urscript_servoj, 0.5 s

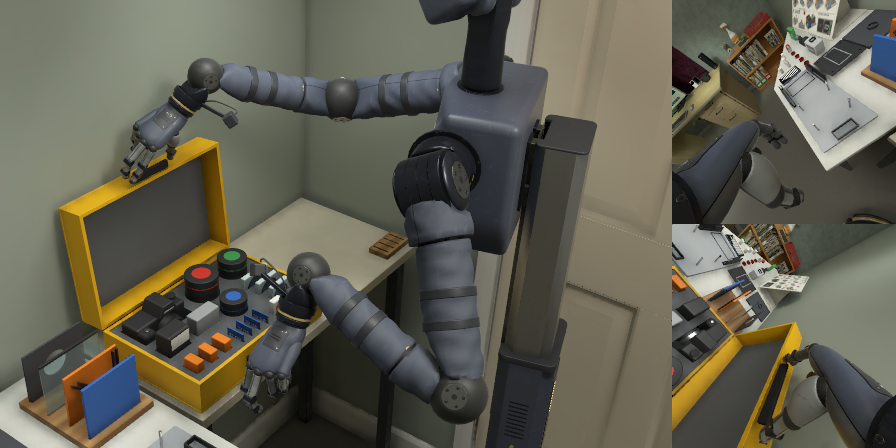R joints 71 4 -52 61 55 -66 -39, 704 44 373, 41 -11 -91, 27 96 0, 96, tips 15 -12 123, 23 102 125, 6 106 125, -10 41 66, -21 39 59. L joints -27 30 15 142 5 -110 76, 279 400 203, -4 -11 -99, -30 -95 12, 69, tips 15 -5 125, 24 -89 125, 7 -89 125, -10 -41 66, -21 -39 60. Torso joints 838. Base. Camera -215 1499 1290, 28 -80 -53, -94 -35 3
servoj([1.2425, 0.0757, -0.9155, 1.0716, 0.9618, -1.1507, -0.6782]) # right
rq_move(0) # right
set_thumb([0.015, -0.012, 0.123]) # right
set_index([0.023, 0.102, 0.125]) # right
set_middle([0.006, 0.106, 0.125]) # right
set_ring([-0.010, 0.041, 0.066]) # right
set_little([-0.021, 0.039, 0.059]) # right
servoj([-0.4748, 0.5294, 0.2688, 2.4723, 0.0890, -1.9130, 1.3324]) # left
rq_move(71) # left
set_thumb([0.015, -0.005, 0.125]) # left
set_index([0.024, -0.089, 0.125]) # left
set_middle([0.007, -0.089, 0.125]) # left
set_ring([-0.010, -0.041, 0.066]) # left
set_little([-0.021, -0.039, 0.060]) # left
set_torso([0.838])
set_base([0.000, 0.000, 0.0000])

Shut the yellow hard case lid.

servoj([1.2377, 0.0736, -0.9160, 1.0596, 0.9617, -1.1400, -0.6888]) # right
set_index([0.023, 0.107, 0.124]) # right
set_ring([-0.010, 0.041, 0.065]) # right
set_middle([0.006, -0.089, 0.125]) # left
set_base([0.000, 0.000, -0.0002])
